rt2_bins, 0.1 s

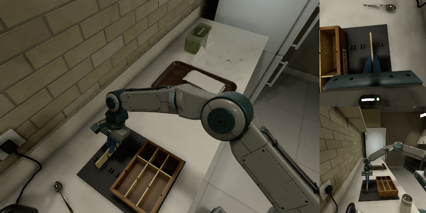R 697 190 67, -11 42 -90, 96 28 1, 3. Camera 339 254 734, 46 -41 -78, -65 -76 1

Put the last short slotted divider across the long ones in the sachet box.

0 126 128 145 128 127 124 255
